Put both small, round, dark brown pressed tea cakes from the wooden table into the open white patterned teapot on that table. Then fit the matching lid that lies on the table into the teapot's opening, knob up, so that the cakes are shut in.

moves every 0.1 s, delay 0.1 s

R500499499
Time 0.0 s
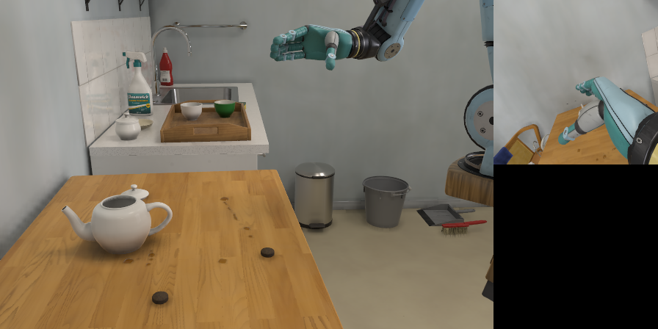C518 R529519488455533417412467534096t515488623i521606624m504606625r487607622l472604602e606440474

Rm500498500
Ri498500500m500481499r500489501l500498501
Ri496500500m500456485r500458494l502476507
Ri495500500m502445462r502437467l506446496
Rm502459456r503450448l507439468
Ri498500500m502483469l505462455
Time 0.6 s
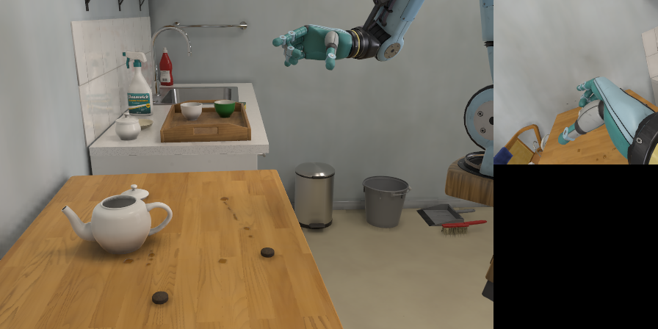C518 R528519488455533417412467534076t515488623i517605624m505552599r488550602l476562605e606440474

Rl501489465
Rm500499494l500500486
Ri499500500m500500496r500501495l500501494
R495500500500501501500t500503501i500496501
R485500501501503502500t500507501i500493501
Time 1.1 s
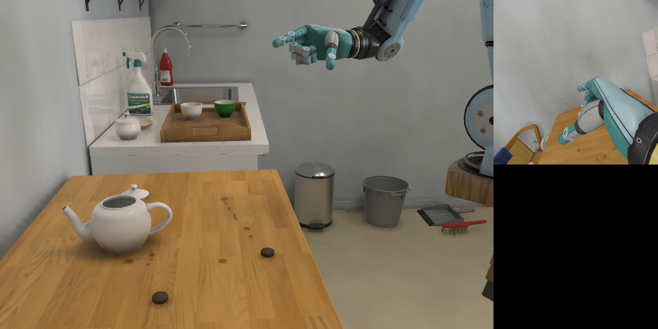C518 R528519488455533417412467534072t515488623i515605624m506543575r490540568l478538561e606440474

R470500502501506504500t500510501i500491501r500500499
R454501502501509505500t500511500i500490500
R442503501501513506500t500510500i500490500
R436507499501515505500t500510500i500490500
R434510495501516503500t500511500i500490500
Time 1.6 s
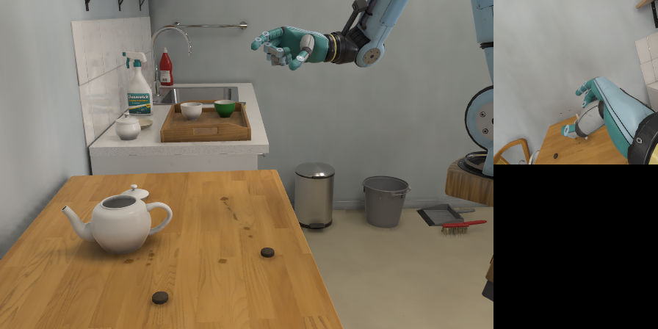C518 R511520489444531423419461544049t515503624i515589625m506544575r490540566l478539560e600441477

R434514492501517502500t500511500i500489500
R435518487500517500500t500511500i500495500
R438523481499518498500t500503500i500495500
R442528475499517496500t500502500i500495500
R446533470499517493500t500502500i500496500
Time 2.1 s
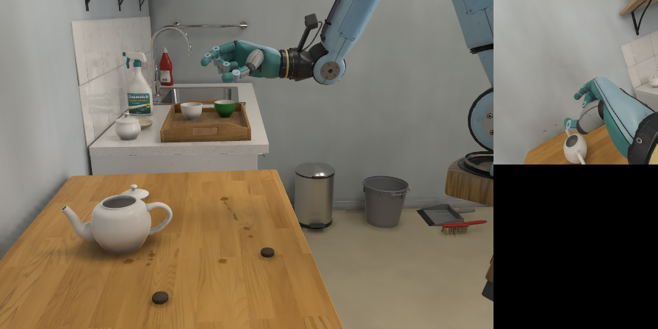C518 R483528484427530439432460561030t515516624i515578625m506544575r490540566l478539560e586445479

R453538465499516491500t500503500
R460542460498516489500t500505499i500495499m500500499r500500499l500500499
R469545455498515488500t501515497i502484497m500500497r500500497l501500498
R476547452498514487500t500501500i500499500m501500500r500499500l501500500
R484547449498512487500i499505501m500500501r500500501l500500501e465516467
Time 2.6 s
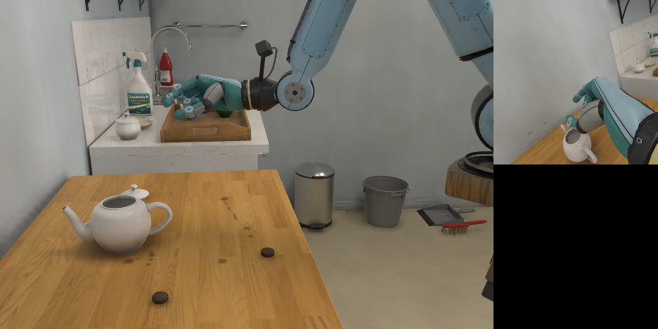C518 R464545469420540455443470576014t516526623i516565624m506544572r490540565l479539559e568452473

R491547448498510486500
R498547447498509486500
R503546448498508485500
R509546448499508485500t500499500
R513544448499507486500
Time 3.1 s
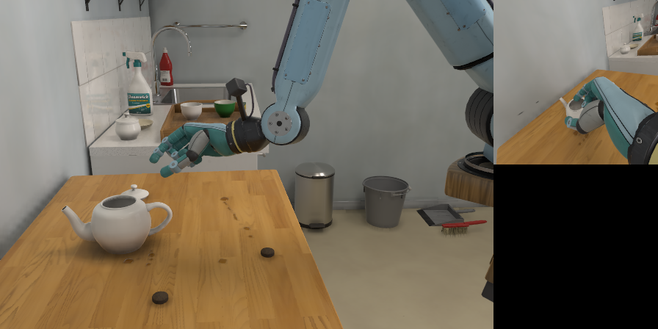C518 R462567447424555465449484585024t515520624i515574625m506544574r490540566l478539560e555459459

R517544448499506486500
R520544449498505486500
R520544451498504487500
R519544454498504489500
R514541462499503491500
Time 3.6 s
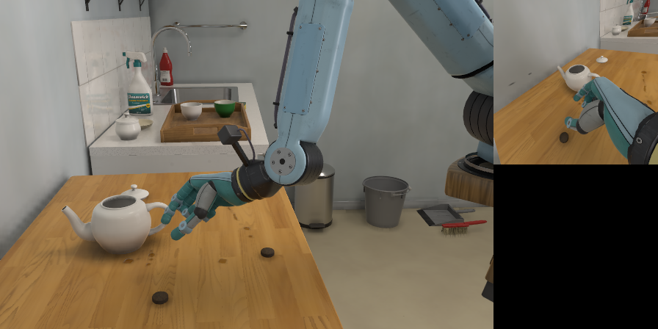C518 R471587426434569470454495589024t515519624i515574625m506544574r490540566l478539560e547467444

R508535471
R503524483500501497500
hold
R501503498
hold
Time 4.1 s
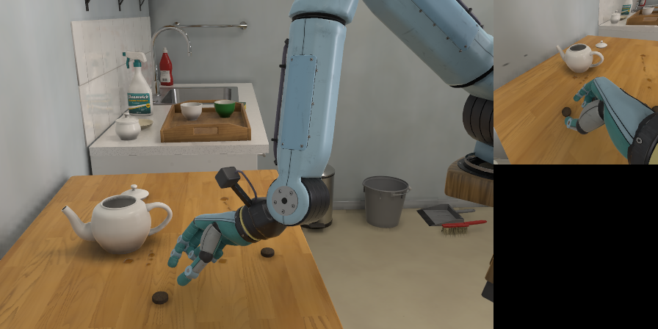C518 R474599416438573471456498590024t515519624i515574625m506544574r490540566l478539560e540476435

hold
hold
hold
R501498500
hold
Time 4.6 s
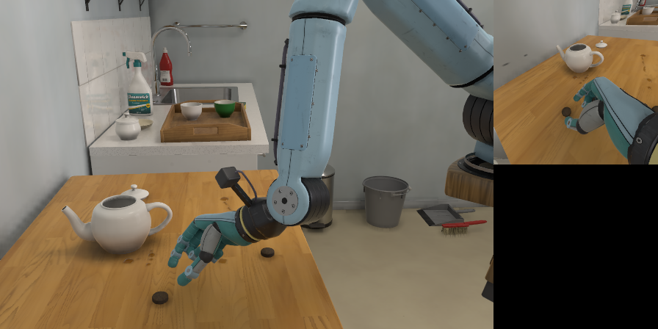C518 R474599416438573471456498590024t515519624i515574625m506544574r490540566l478539560e540476435

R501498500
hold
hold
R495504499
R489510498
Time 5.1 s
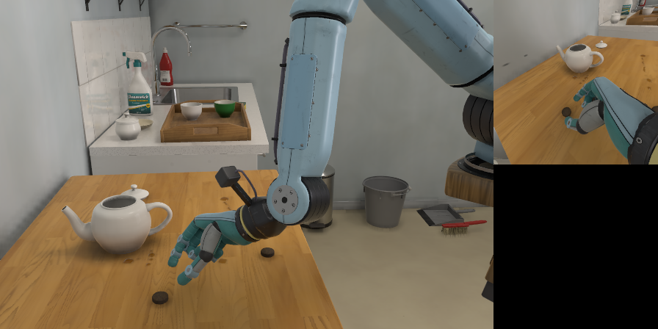C518 R474599416438573471456498590024t515519624i515574625m506544574r490540566l478539560e540476435

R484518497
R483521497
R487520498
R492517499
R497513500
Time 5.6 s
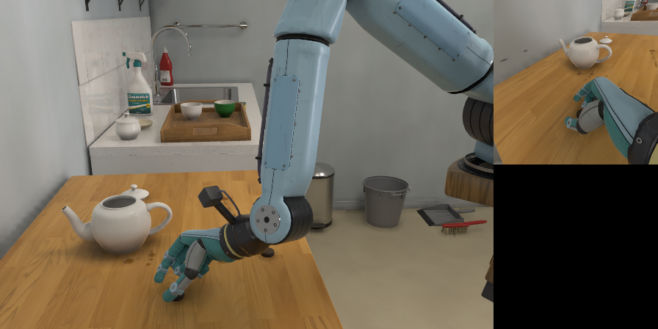C518 R467606415438573471456498590024t515519624i515574625m506544574r490540566l478539560e535483434

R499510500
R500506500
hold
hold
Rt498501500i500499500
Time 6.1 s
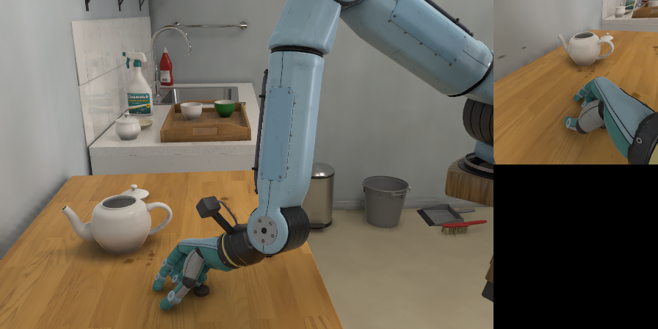C518 R467610415438573471456499590024t517520624i515574625m506544574r490540566l479539560e532487434

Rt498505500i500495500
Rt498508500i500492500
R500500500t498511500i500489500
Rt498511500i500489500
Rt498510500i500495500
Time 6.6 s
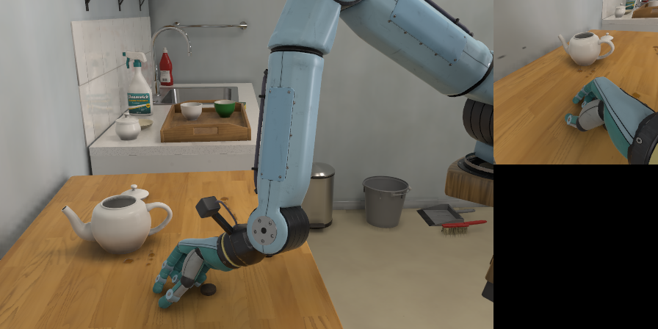C518 R466610415438573471456499590013t517527624i515566626m506544574r490540566l478539560e532487434

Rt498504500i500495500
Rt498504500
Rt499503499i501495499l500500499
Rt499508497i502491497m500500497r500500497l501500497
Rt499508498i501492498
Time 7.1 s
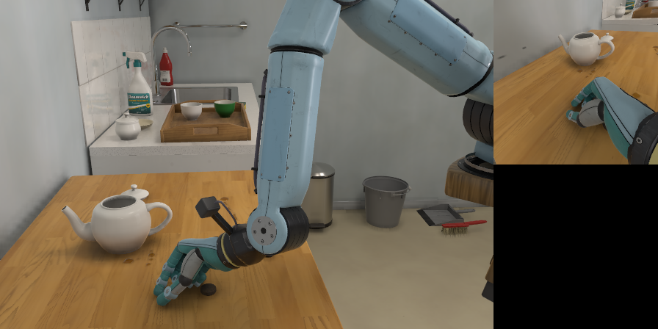C518 R466610415438573471456498590002t517534625i516558625m506544574r490540566l478539559e532487434

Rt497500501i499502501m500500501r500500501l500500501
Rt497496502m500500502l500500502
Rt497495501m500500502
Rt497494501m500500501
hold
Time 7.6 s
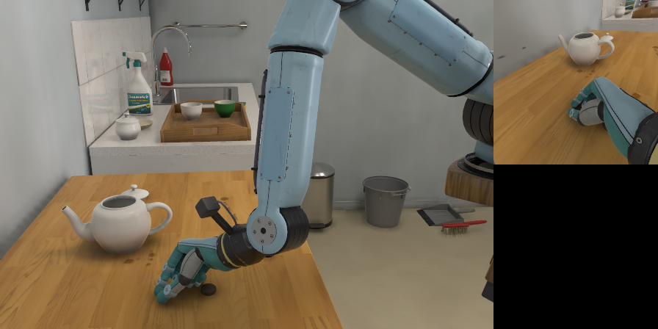C518 R466610415438573471456498590000t516538624i516557625m506544574r490540566l479539559e532487434

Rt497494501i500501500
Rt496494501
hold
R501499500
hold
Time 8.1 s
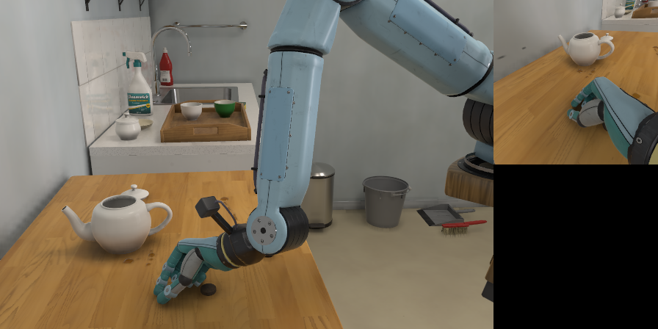C518 R466610415438573471456498590000t516536624i516558625m506544574r490540566l479539559e532487434

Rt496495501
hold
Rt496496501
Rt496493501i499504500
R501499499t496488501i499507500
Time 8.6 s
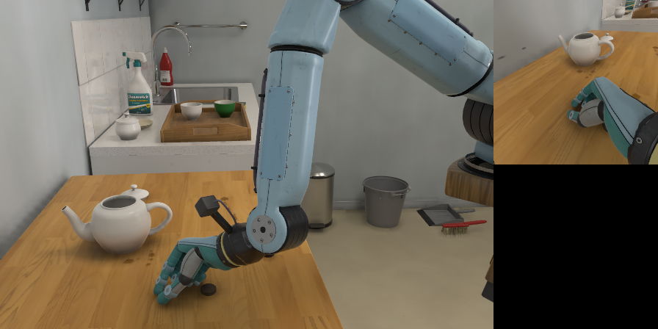C518 R466609415438573471456498590001t515535625i516558625m506544574r490540566l479539559e532486434

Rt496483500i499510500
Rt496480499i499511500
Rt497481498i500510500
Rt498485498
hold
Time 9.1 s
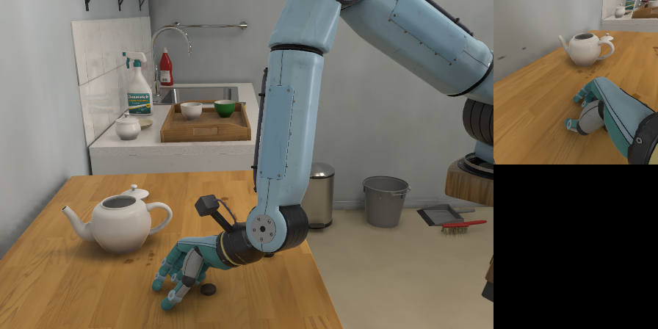C518 R466609415438573471456499590029t513514624i515572625m506544574r490540566l479539559e533486434

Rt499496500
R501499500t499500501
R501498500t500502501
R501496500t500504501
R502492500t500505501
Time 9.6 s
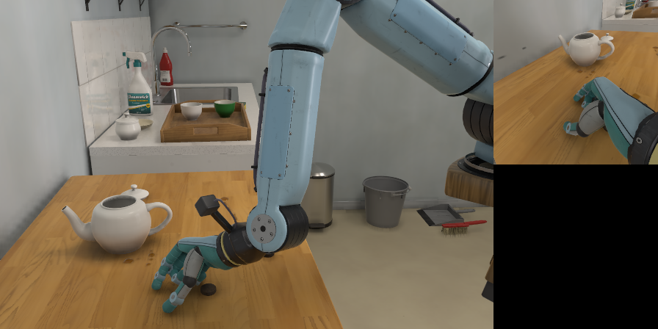C518 R466609415438573471456499590033t514511624i515574625m506544574r490540566l479539559e533486434

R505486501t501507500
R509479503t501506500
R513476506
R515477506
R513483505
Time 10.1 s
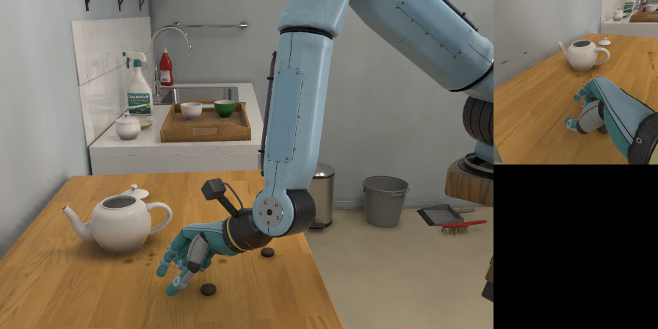C518 R469602416438573471456498590026t514518624i515574625m506544574r490540566l479539559e536481435

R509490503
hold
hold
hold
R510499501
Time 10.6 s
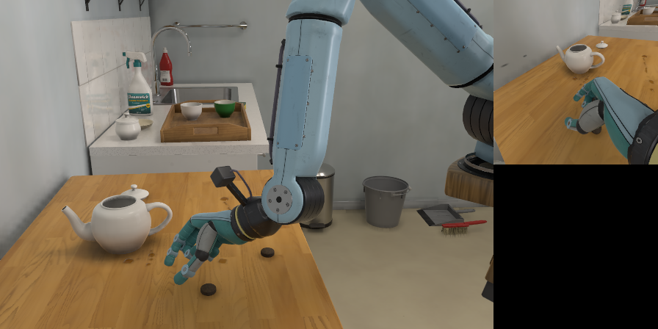C518 R472599418438573471456498590025t515519624i515574625m506544574r490540566l479539559e539476437

R522500503
R537500505501500499500
R546500507501500498500
R546500507
R539501507500500498500
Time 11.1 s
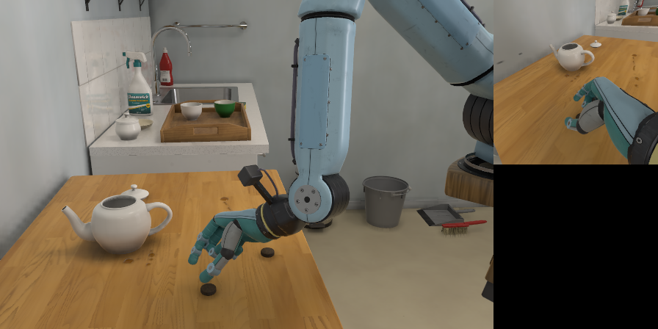C518 R484599420439574472456498590025t515519624i515574625m506544574r490540566l479539559e541474436

R525500504
R512500502
hold
hold
hold
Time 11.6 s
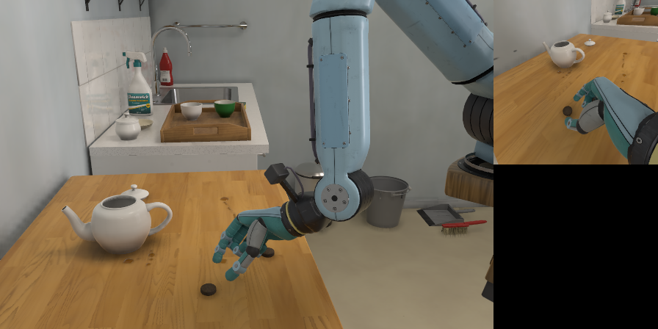C518 R492600421440575472456499590025t515519624i515574625m506544574r490540566l479539559e543472436

hold
hold
R495504499
R489510499
R485516499
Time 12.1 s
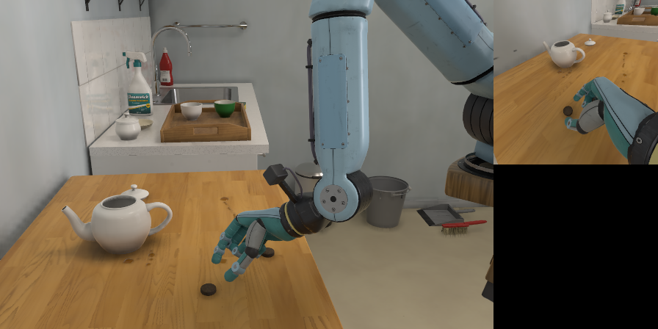C518 R491601421440575472456499590025t515519624i515574625m506544574r490540566l479539559e543473436

R485519499
R489518499
R494516500
R498511500
R500509500
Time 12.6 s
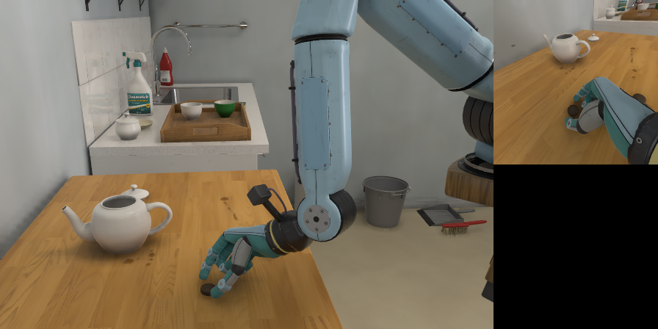C518 R486608421440575472456499590025t515519624i515574625m506544574r490540566l479539559e537480435

hold
hold
hold
Ri499499500
Rt498504500i499495500
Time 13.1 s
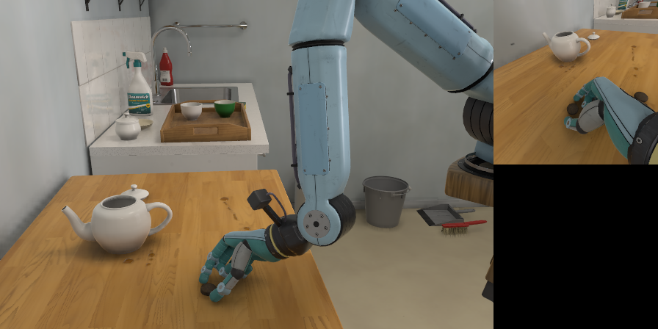C518 R486610421440575471456499590025t517519624i515574625m506544574r490540566l479539559e535482435

R500501499t499507500i500492500
Rt498511500i500489500
Rt499511500i501487500
Rt498511500i500494500
R501501500t498500499
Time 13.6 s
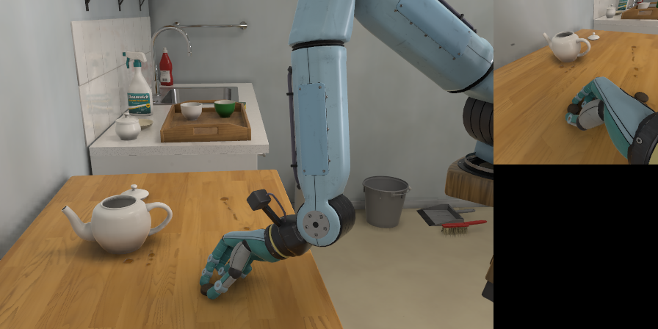C518 R486610421440575472456499590012t517528625i516565626m506543574r490540566l479539559e535482435

Rt498504498i500493498m500500499r500500499l500500499
Rt499506498i501490497m500500497r500500497l500500497
Rl501500497
Rt500508498m500500497r500500497
Rt499508498m500500497r500500497l501501497
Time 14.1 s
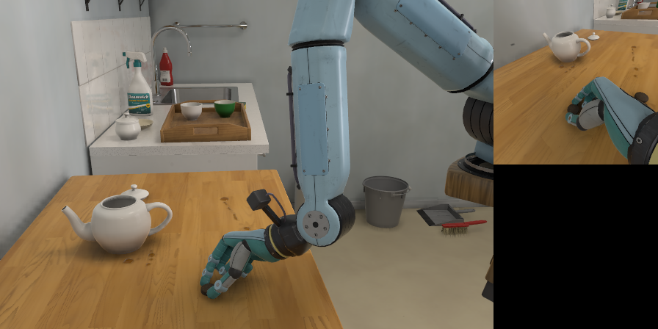C518 R486610421440575472456499590011t517528624i516563626m506544571r490540563l479539557e535482435

hold
Rm500500497r500500497l500500498
R501500499m500500497r500500497l500501498
R501494500
R499485501500501500500m500500497r499501498
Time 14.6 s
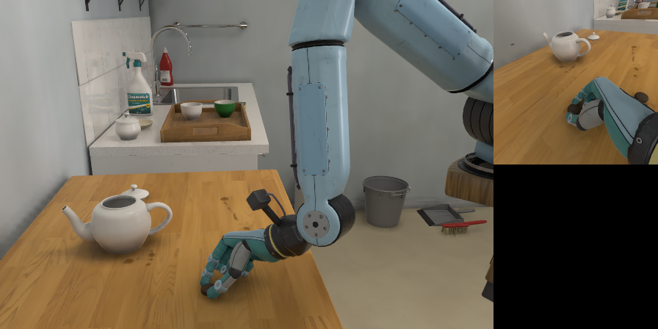C518 R486609421440575472456499590011t516528624i516563626m506544567r491540559l479540553e535482435

R494471506500503501500t500506499i501493498m500501498l500501499
R487460512500505501500t500504499i500495499m500500499r500502500l500500501
R479455521500506501500m500500501r500501501
R472455527500507501500t501506499m500500502r500500502
R467459533500508501500m500500502l500500501
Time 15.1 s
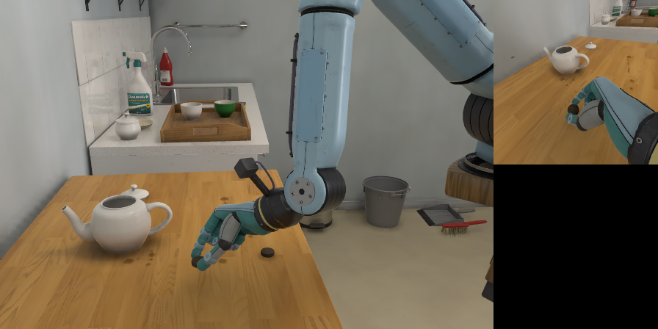C518 R480596425438574475461499592012t516527624i515564626m507544566r490542559l479541553e542473439

R463463536500509502500
R461465538500509502500
R461467538500509502500
R460469539499509502500
R459473539499509501500
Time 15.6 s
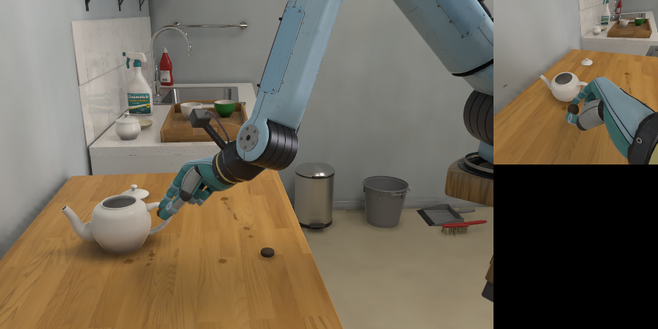C518 R463581441434573483474498596011t516528625i515564626m507544567r490541560l478541554e549465447

R458480541500508501500
R459487538500507501500
R466498533
R474505525500502501500
R486506515
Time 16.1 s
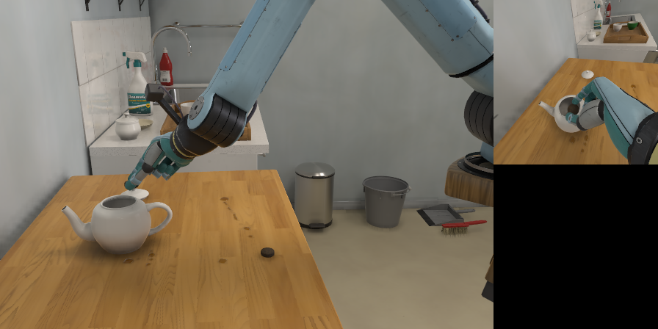C518 R445575457431572490484499599011t516528625i515564626m507544567r490541560l478541554e546467453

hold
hold
R501499500
hold
hold
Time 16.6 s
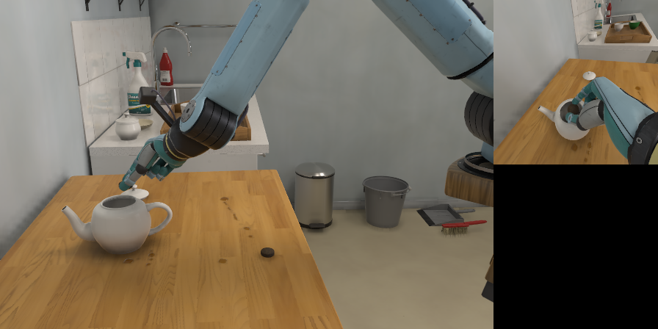C518 R442577459431572490484499599011t516528625i515564626m507544567r490541560l478541554e543469454

hold
R501499499
hold
hold
R495504502
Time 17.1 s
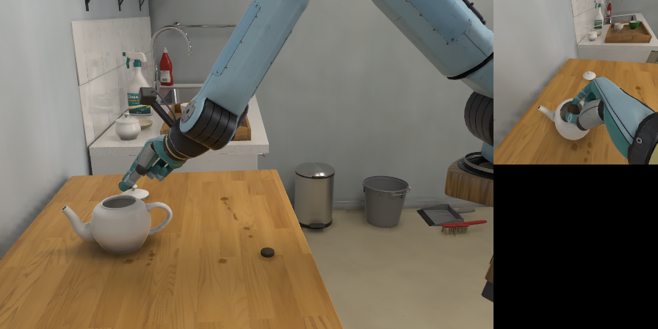C518 R442577459431572490484499599011t516528625i515564626m507544567r490541560l478541554e543469454

R490509505
R488515507
R490517506
R494516503
R497513501
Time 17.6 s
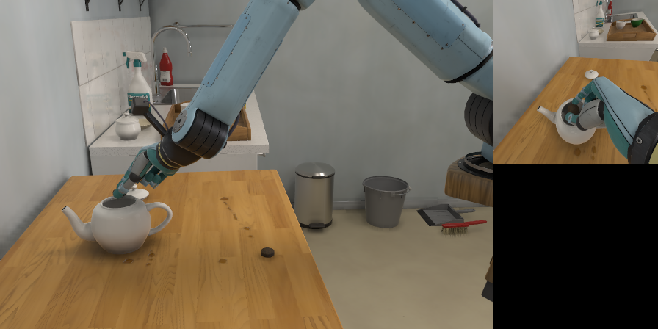C518 R438582461431572490484499599011t516528625i515564626m507544567r490541560l478541554e539474455

R500507500
hold
hold
hold
Rt500502499i500497499
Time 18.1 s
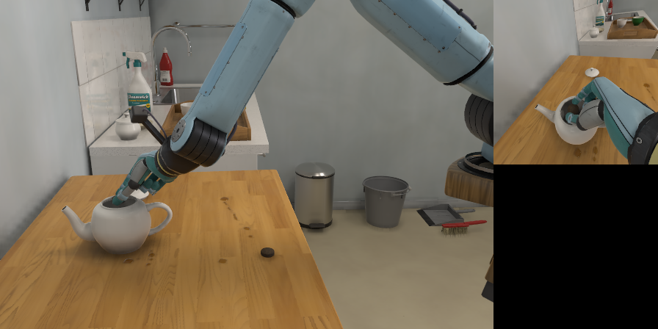C518 R438585461431572490484499599011t516528625i515564626m507544567r490541560l478541554e537476455

Rt499500500i500499500
Rt500499500i500501500
hold
Rt501499500i500501500
R501499500i500501500
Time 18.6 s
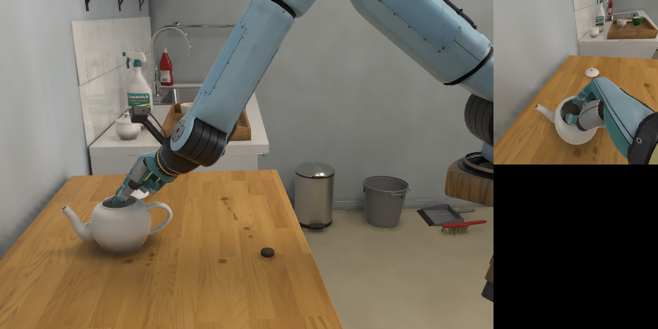C518 R438585461431572490484499599014t516526625i515565626m507544567r490541560l478541554e537476455

Rt500495500i500505500
Ri500506500m500500502r500500502l500500502
Rt499497500m500501503r500499504
Rt499500500m500501503r500499505
Rm500500502r500499503l500500502
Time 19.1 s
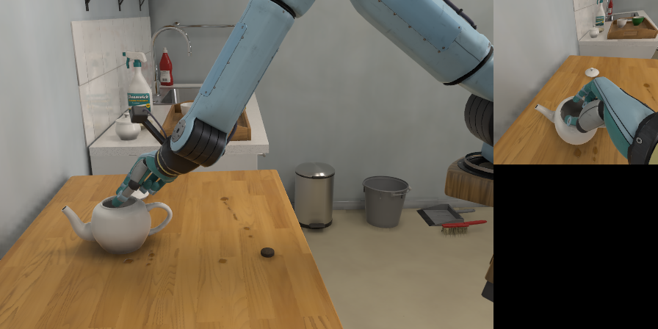C518 R438585461431572490484499599021t516522625i515571626m507545569r490541563l478541556e537476455

Ri500499500m500500502r500500502
Rm500500502
Rr500500501l500500501
Ri500500499m500500502
Rl501498502
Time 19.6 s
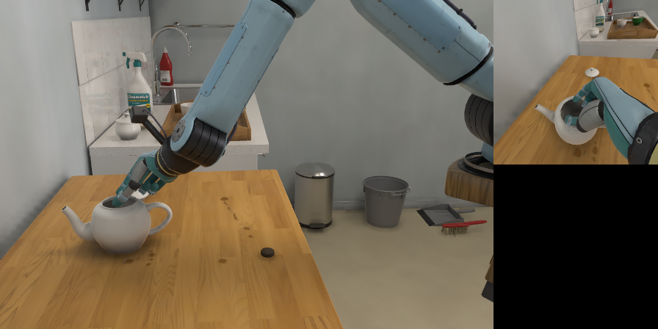C518 R438585461431572490484499599020t515522625i515571626m507545572r490540566l478541558e537476455

Rm500499501
Rm500499501l501499501
R502493499t500497500i500503500
R505484499500501500500
R515476496500503500500
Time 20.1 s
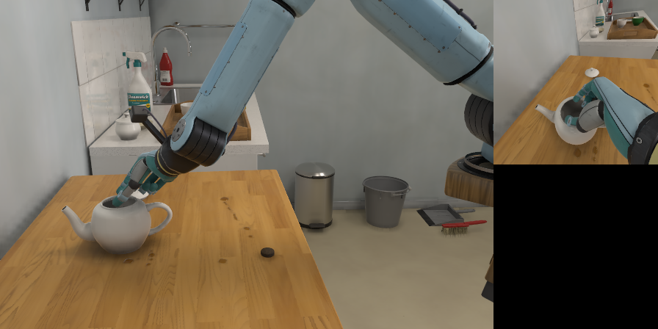C518 R438584461431572490484499599022t515521625i515573625m507544574r490540566l479539560e537476455

R532473493500505499500
R548479489500508498500
R560490487500510498500e526475485
R565501486500511497500e521481483
R567508485500512497500e517486483
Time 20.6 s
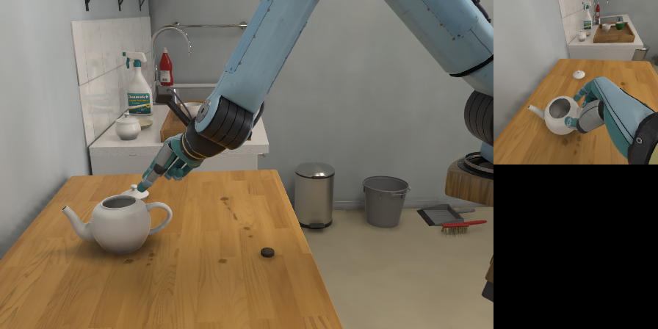C518 R457576458432573497495499600024t515520625i515574625m507544574r490540566l479539560e548465451

R567511485499512497500e514490484
R567513485499513497500
R567513485500513497500
R567513486500513497500
R566515486500512497500
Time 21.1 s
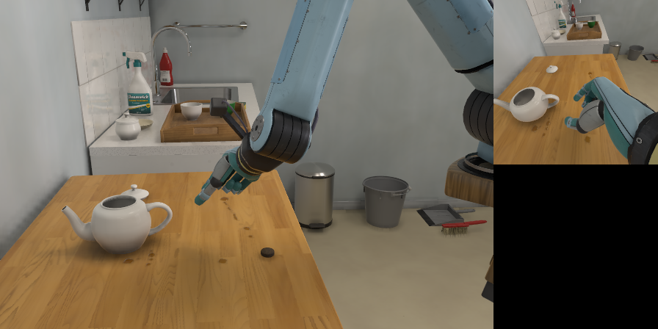C518 R486582453435576509513499599024t515520625i515574625m507544574r490540566l479539560e554461444

R565518485500511497500
R562524486500511498500
R557531487500510498500
R547536490500508498500
R533535494
